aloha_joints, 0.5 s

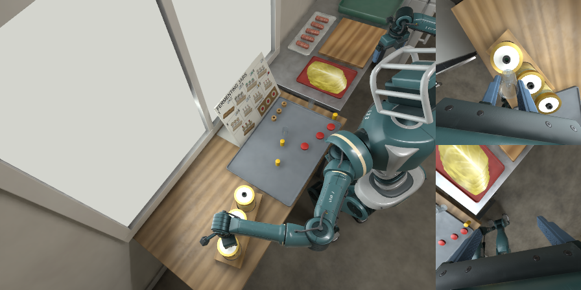R joints 100 73 -81 115 -79 105 -127, 379 -335 286, 0 0 -100, -17 -99 0, 110. L joints 75 129 -79 79 -80 91 27, 62 720 240, 0 -1 -100, 97 -25 1, 32. Torso joints 394. Base. Camera -214 710 1400, 49 -11 -87, -49 -86 -16
[1.312, 2.249, -1.378, 1.381, -1.403, 1.593, 0.470, 0.29, 1.742, 1.279, -1.413, 2.011, -1.384, 1.835, -2.209, 1.00, 0.394, 0.000, 0.000, 0.000]

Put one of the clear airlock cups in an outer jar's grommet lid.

[1.333, 2.188, -1.404, 1.248, -1.433, 1.585, 0.390, 0.22, 1.741, 1.279, -1.414, 2.011, -1.385, 1.835, -2.209, 1.00, 0.394, 0.000, 0.000, 0.000]
